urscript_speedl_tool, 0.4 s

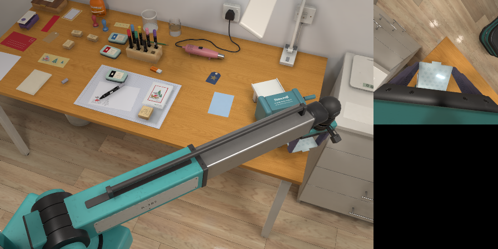R 436 1189 799, -4 99 11, -96 -1 -28, 109. Camera 2036, -1 80 61, 100 2 0

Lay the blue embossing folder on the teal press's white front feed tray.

speedl(in_tool([-0.011, -0.009, 0.008, 0.00, 0.00, 0.00]), a=5)
rq_move(57)
